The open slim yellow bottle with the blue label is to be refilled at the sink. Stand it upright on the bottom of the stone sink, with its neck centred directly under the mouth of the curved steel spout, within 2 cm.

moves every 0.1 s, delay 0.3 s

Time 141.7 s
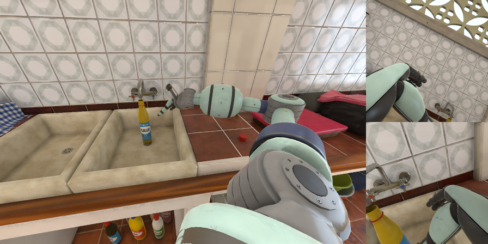C532 R475582406429567521528500596091t515494625i521600626m504600625r487600622e582551342 L385527281564525573560542433096t515512623i521394624m504394625r487393622e396596195

R502499499
hold
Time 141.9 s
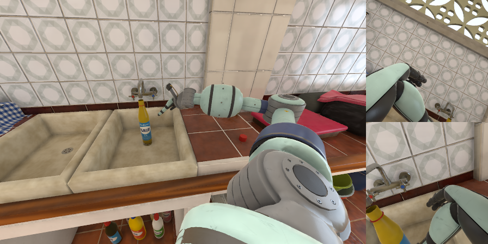C532 R475582405429567521528500596091t515494625i521600626m504600625r487600622e582551341 L385527281564525573561542433096t515512623i521394624m504394625r487393622e396596195

R502500500
hold
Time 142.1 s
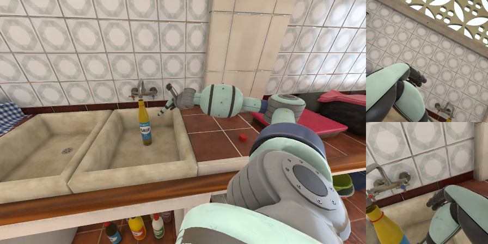C532 R475582405429567521528500596091t515494625i521600626m504600625r487600622e582551341 L385527281564525573561542433096t515512623i521394624m504394625r487393622e396596195

hold
hold
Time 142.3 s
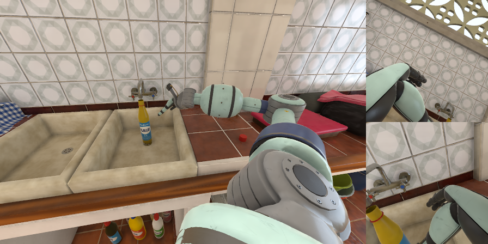C532 R475582405429567521528500596091t515494625i521600626m504600625r487600622e582551341 L385527281564525573561542433096t515512623i521394624m504394625r487393622e396596195

hold
hold
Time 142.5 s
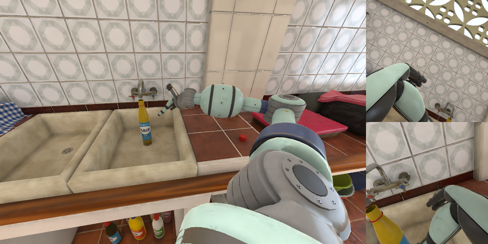C532 R475582406429567521528500596091t515494625i521600626m504600625r487600622e582551341 L385527281564525573561542433096t515512623i521394624m504394625r487393622e396596195

hold
hold
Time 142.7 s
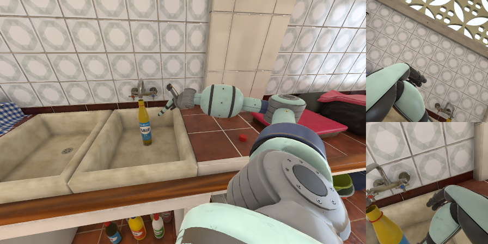C532 R475582406429567521528500596091t515494625i521600626m504600625r487600622e582551341 L385527281564525573561542433096t515512623i521394624m504394625r487393622e396596195

hold
hold
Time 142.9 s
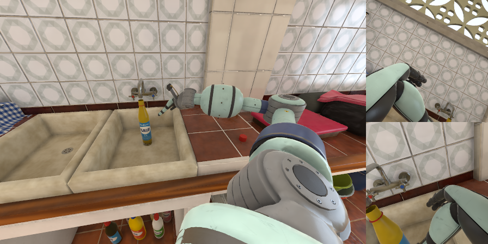C532 R475582406429567521528500596091t515494625i521600626m504600625r487600622e582551341 L385527281564525573561542433096t515512623i521394624m504394625r487393622e396596195

hold
hold
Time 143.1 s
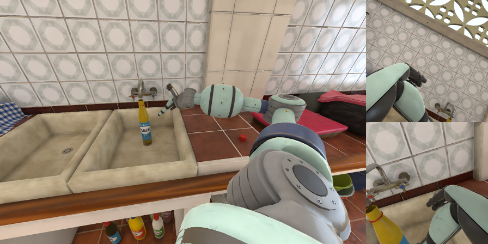C532 R475582406429567521528500596091t515494625i521600626m504600625r487600622e582551341 L385527281564525573561542433096t515512623i521394624m504394625r487393622e396596195

hold
R501499499
done
